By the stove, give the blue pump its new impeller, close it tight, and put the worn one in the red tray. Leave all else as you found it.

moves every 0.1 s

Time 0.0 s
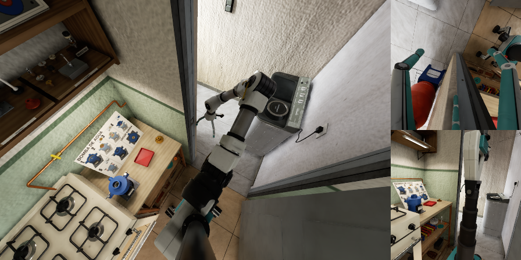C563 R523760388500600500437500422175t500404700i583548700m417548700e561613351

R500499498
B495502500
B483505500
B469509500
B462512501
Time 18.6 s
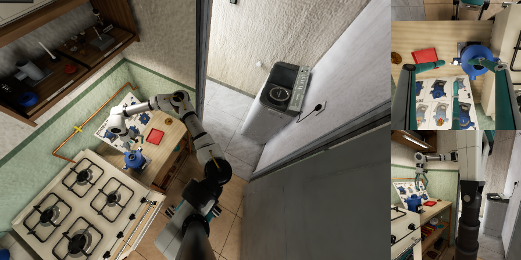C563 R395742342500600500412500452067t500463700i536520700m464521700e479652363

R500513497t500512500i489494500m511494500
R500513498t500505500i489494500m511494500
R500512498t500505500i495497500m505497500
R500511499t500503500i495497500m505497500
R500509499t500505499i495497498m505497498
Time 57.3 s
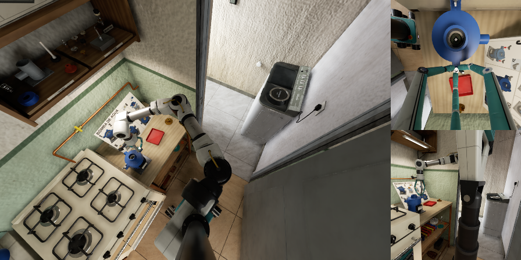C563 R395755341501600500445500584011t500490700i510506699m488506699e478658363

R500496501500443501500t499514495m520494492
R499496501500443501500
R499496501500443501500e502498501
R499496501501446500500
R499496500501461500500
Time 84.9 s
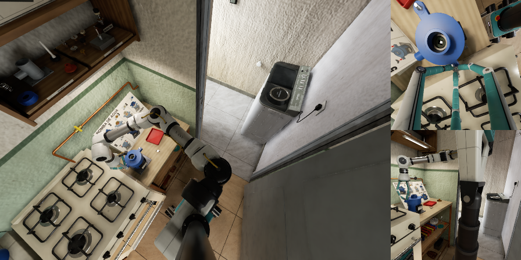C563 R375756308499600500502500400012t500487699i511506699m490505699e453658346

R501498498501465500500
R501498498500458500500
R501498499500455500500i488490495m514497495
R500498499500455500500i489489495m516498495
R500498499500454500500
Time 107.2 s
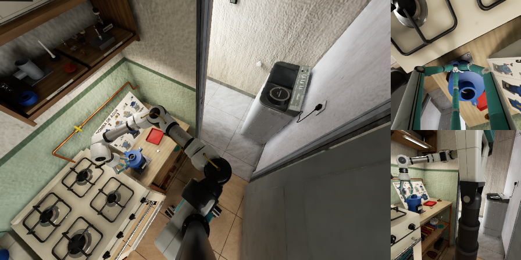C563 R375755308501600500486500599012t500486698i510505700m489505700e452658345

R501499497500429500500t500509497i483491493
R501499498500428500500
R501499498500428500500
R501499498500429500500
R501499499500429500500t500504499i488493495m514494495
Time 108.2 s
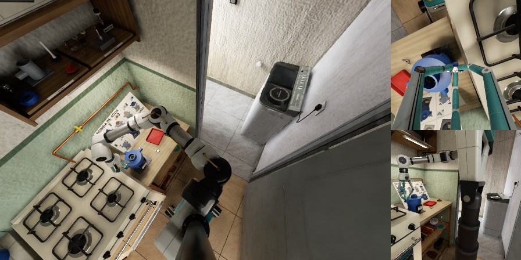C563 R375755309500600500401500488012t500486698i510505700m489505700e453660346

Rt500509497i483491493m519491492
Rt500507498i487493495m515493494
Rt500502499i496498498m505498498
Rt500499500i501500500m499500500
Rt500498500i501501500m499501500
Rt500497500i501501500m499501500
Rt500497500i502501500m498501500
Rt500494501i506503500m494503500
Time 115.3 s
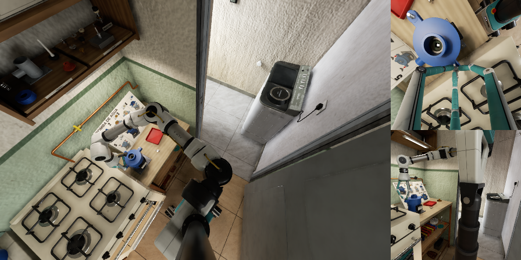C563 R375753309499600500493500400011t500488698i509509699m489503699e452650344

R500498499500429500500t500508498i491488496m515498495
R500498499500429500500t500506498i493489496m513500496
R501498499500429500500
R501498499500429500500
R501498499500429500500m513499496e499503500
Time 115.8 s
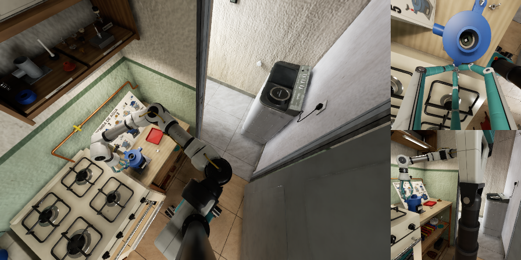C563 R375753308500600499581500442012t500488699i511508699m489504699e452653345

R501499499500429500500t500508498i490489495m514499495
R500498499501429500500m514499496
R500498499500429501500i489488495m515498495
R500498499500429501500t500510497i488487494m517497494
R500498499500429500500i487486493
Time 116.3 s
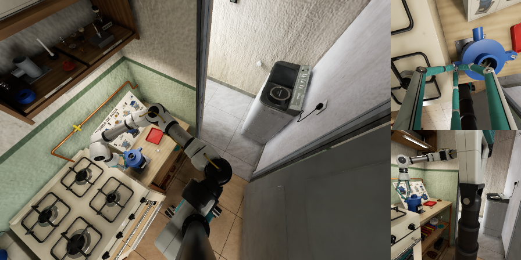C563 R375752308500600499592500538012t500488699i511507699m490505699e452653346

R500499499500429500500
R500499499500429500500
R500499499500429501500m518497494e499502500
R499499499500429501500
R499499498500429501500
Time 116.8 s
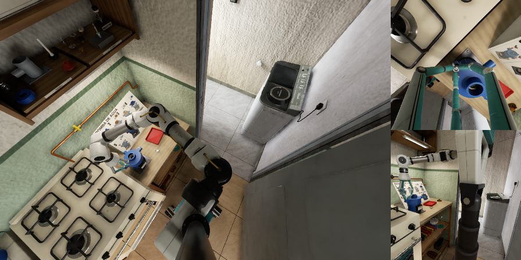C563 R376752308501600500516500599011t500488699i511507699m490505699e452654346

R499499498500429500500
R499499498500429500500
R499499498500429500500
R499499497500428500500
R499499497500428500500
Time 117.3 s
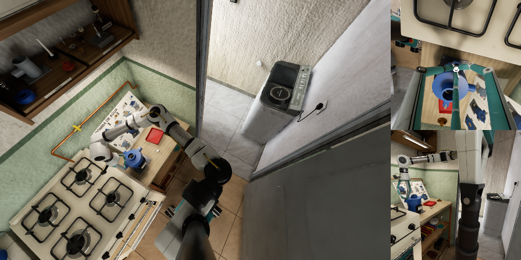C563 R376752309500600500425500566011t500488699i512507699m491505699e453656346

R499499497500428500500e501501500
R499499497500433500500m517498494
R500499497500452500500
R500499496500473500500
hold
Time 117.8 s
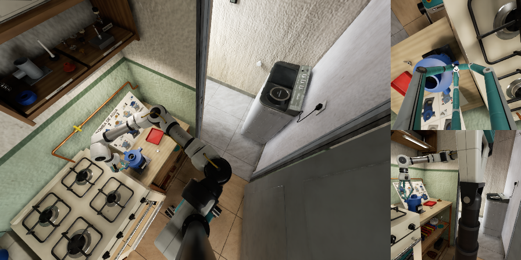C563 R375754309500600501400500491011t500488699i512506699m491506699e453658346

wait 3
Rt500505498i493494497m508499497
Rt500501500i500500501m501500500
Rt500499500i501500500m499501500
Rt500498500i502500500m499501500
Rt500498500i502501500m499501500
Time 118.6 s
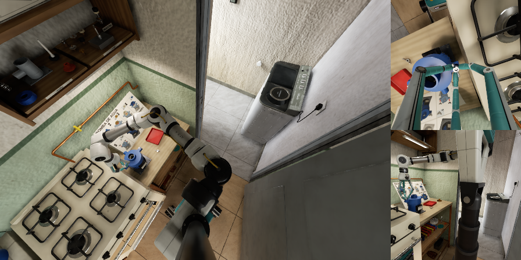C563 R375754309500600500401500487015t500486699i513507700m488506699e452658346

Rt500498500i503502500m499502500
Rt500493500i506504500m493506500
Ri505503500m492507500
Ri503502500m492506500
Rm497502500
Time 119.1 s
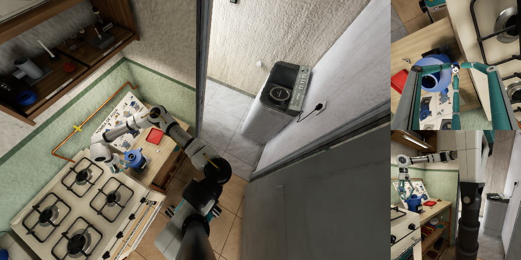C563 R375754308500600500401500488032t500478699i520511700m480513699e453658346

R500496499500501500500t500499500m500499500
R500491500500503500500m502498500
R500486500500505500500
R501483499500506500500
R501485498500517500500
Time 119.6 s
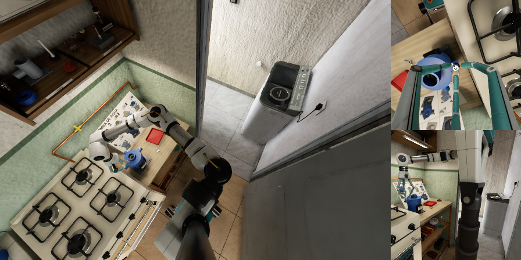C563 R375750309500600500400500492032t500477699i520511700m481511699e453656346

R500490498500536500500
R500496498500553500500
R500498499500563500500
R500499499500567500500e500496500
R500499499500568500500
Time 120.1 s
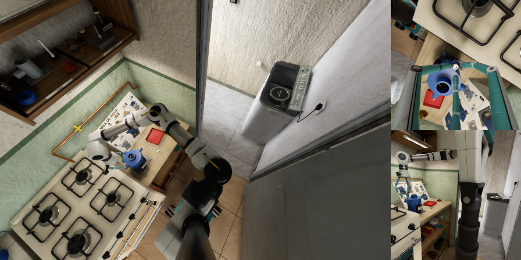C563 R376748308500600500418500558032t500477699i520511700m481511699e453654346

R500499499501569500500
R501498498500569500500
R501499499500569500500
R501499499500568500500
R500499499500568500500
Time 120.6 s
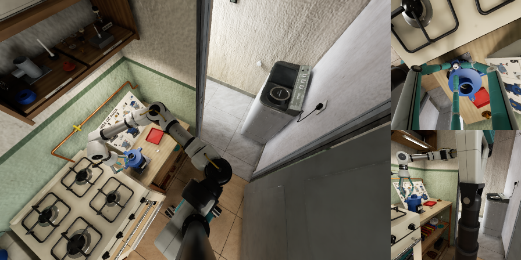C563 R376747308500600500503500600032t500477699i520511700m481511699e453652346

R500499498500569500500e498496499
R500499498500569500500
R500498498500569500500
R500499498500568500500
R500499499500568500500
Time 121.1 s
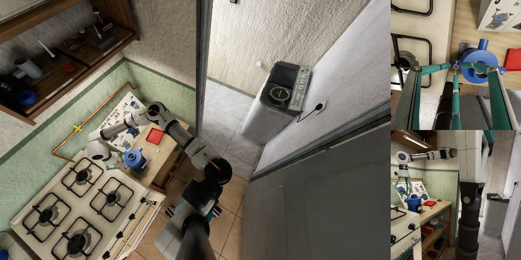C563 R375748308500600499585500553032t500477699i520511700m481511699e453651346

R500499499500568500500
R501499499500569500500
R501499498500569499500e499493498
R500499498500569499500
R500499498500569499500
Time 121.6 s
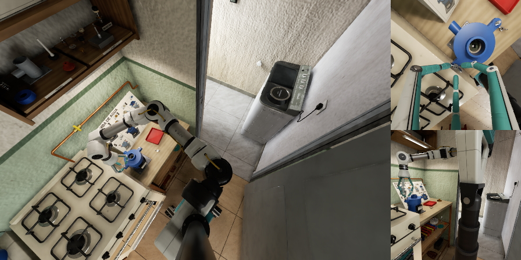C563 R375747308500600499591500459032t500477699i520511700m481511699e452647345

R500498498500569500500
R501499499500568500500
R500499498500568500500
R500499499500568500500
R500499499500569499500
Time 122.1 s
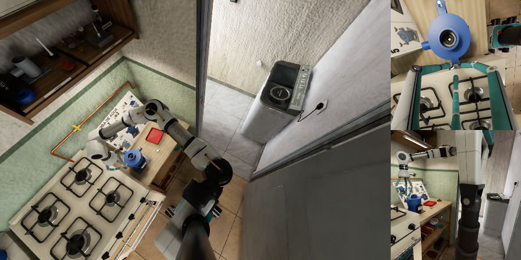C563 R375746308499600499517500401032t500477699i520511700m481511699e452644345

R501499499500559500500
R500498498500542500500
R500502498500524500500
R500507498
R500513499
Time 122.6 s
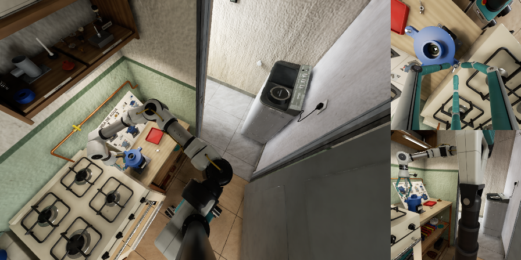C563 R375747309499600500460499408032t500477699i520511700m481511699e452643344

R500516499
R500513499
R501508499
hold
hold
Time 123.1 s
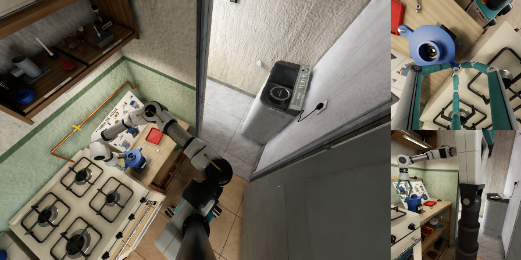C563 R375752309500600500459499409032t500477699i520511700m481511699e451646344

hold
R500499498
Rt500502500i497499500m502499500
Rt500504500i495498500m504498500
Rt500504500m504498500
Rt500504500i495497500m504498500
Rt500504500i495497500m504498500
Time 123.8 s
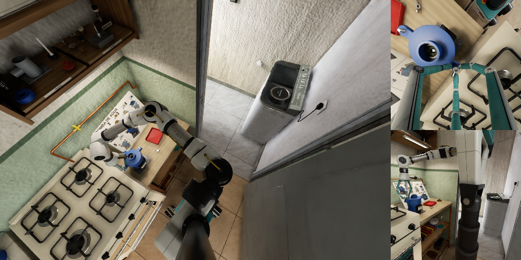C563 R375752309499600500459499409022t500482699i514509700m485509699e451646344

Rt500504500i495497500m504498500
Rt500504500i495497499m504498500
Rt500504500i494496499m504498500
Rt500499500i499499499m504497500
Rt500503499i493495497m505497498
Rt500508497i487492495m510494496
Rt500509497i487492495m510494495
hold
Rt500507498
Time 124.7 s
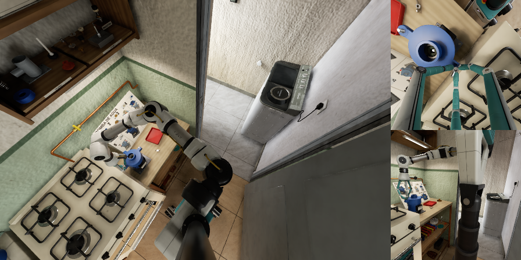C563 R375752309500600499459499409012t500487699i511507700m490506699e451646344

hold
hold
R500499499501478500500
R500498499501455500500
R500498499501437500500
R500498499500431500500
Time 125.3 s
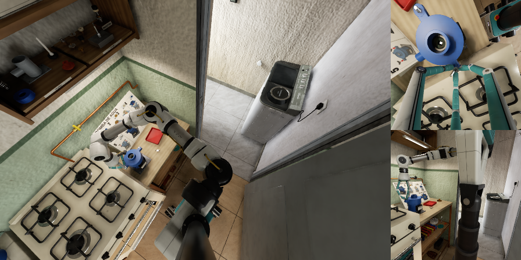C563 R375752309500600500507500400012t500487699i509509700m489506699e451647344

R500498499500430500500t500509497i489489494m512494495
R500498499500429500500t500510497i488487494m514494495
R500498499500429500500t500507497i491489495m511496496
R500498499500429500500t500508497i491488495m512496496
R500498499500429500500t500509497i489488494m514494495e500504501
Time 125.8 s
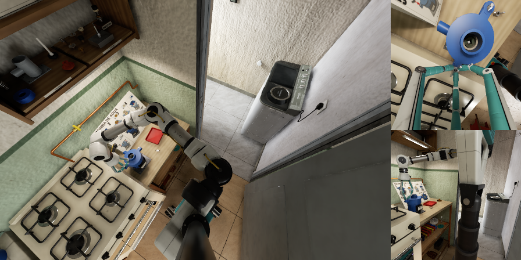C563 R375752308500600499588499453012t500487699i509508699m489506699e452651345

R500498499500429501500t500510497i487487494m515493495
R500498499500429501500t500511496i487487493m516493494
R500498498500429501500
R500498498500429500500
R500498498500429500500
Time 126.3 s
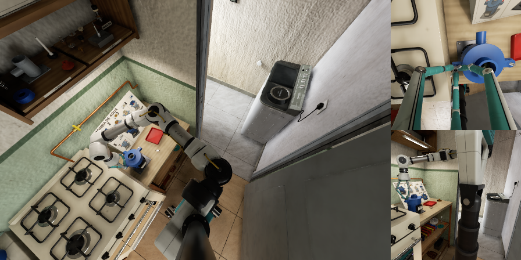C563 R376751308500600499587500550012t500487698i509507699m490506699e452652345

R500497498500429500500
R500497498500429500500e500502500
R500497498500429500500
R500497498500428500500i488486494
R500497498500428500500
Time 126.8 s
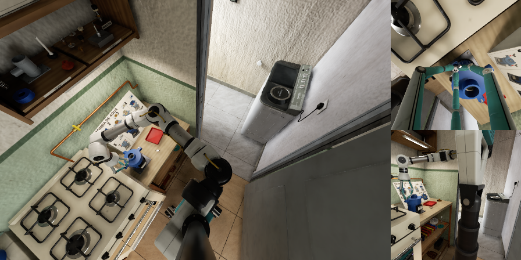C563 R376751308501600500503500600012t500487698i509507699m490506699e452653345

R500497498500429501500
R500497498500429501500
R500497498500429500500e502501501
R500497498500429500500
R500497498500429500500
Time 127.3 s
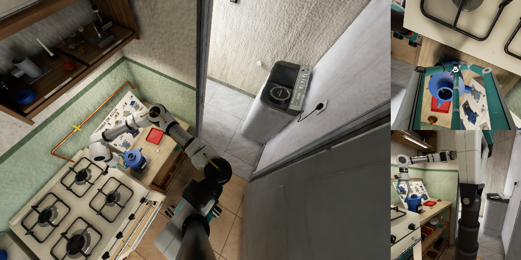C563 R376752308500600500416500555011t500487699i510506700m490506699e453655346

R501497498500429500500
R501497498500432500500
R501497498500451500500i486487493m514492494
Ri484490493m511490495
hold
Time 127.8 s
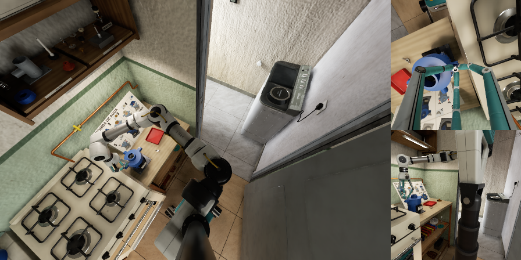C563 R375752308500600500401500486011t500487699i511505700m492507699e453657346

hold
hold
hold
R501498499i484491493m511490495
R501497499
R501496499
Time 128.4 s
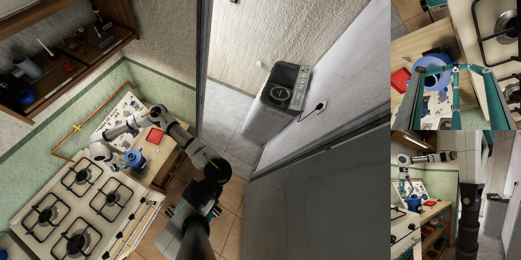C563 R376751309500600500401500485011t500487698i510506700m491506699e453657346

R500495499
hold
hold
hold
hold
R500492498
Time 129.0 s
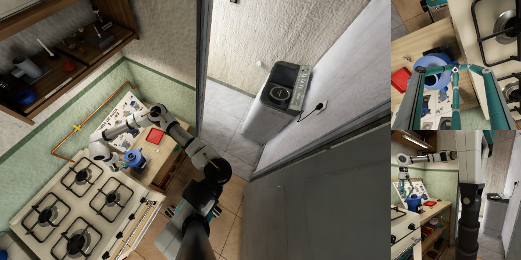C563 R376751309500600500401500485011t500487699i509506699m490506699e453656346

R500485498500502500500m512490494e500490500
R501478498500505500500
R505475499501508500500
R518477501501510500500
R532479505500511500500
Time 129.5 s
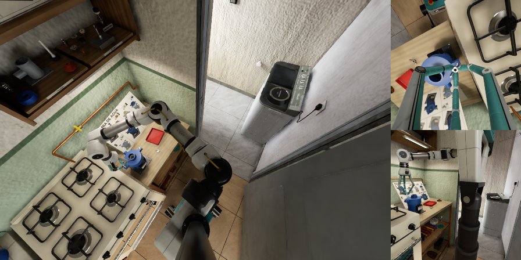C563 R379744309500600501400500494011t500486699i509506699m490505699e455652348

R541486509500511500500
R544492512500511500500
R545497516500511499500
R546500518500511499500
R546501520500511499500t499512496i487490494m513490494
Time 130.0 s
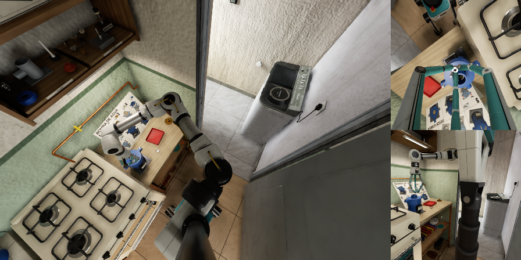C563 R397742315499600500400499510011t500486699i509506699m490505699e469649358

R545502520500511499500
R544504521500511499500
R542505521500511499500e542499518
R539505520500510500500
R535506518500507500500
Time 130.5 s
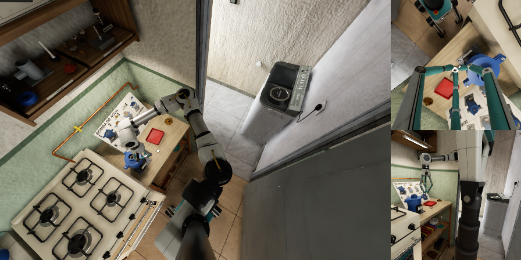C563 R414745324499600500403499525011t500486699i509506699m490505699e486649366

R532512517500504499500
R530518516500502499500
R526528515
R523537512
R517543509
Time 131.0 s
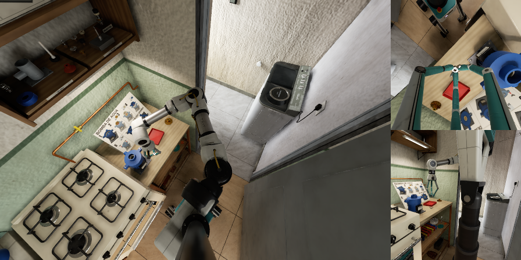C563 R425755331500600500404500528011t500486699i509506699m490505699e498653370

R511544505
R505544502e499520499
R502544499t499512497i488490495m514490494
R501544499
R500543499
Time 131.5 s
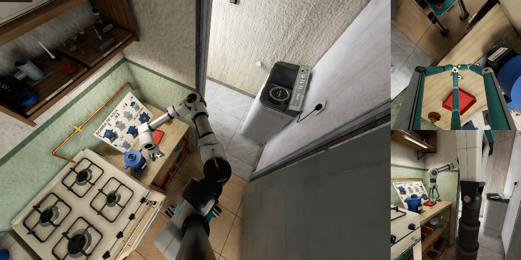C563 R427774332500600500404500528011t500486699i509505699m490505699e498662369

R501542499
R500538499
R500531499
R499524499
R500519499t499512496
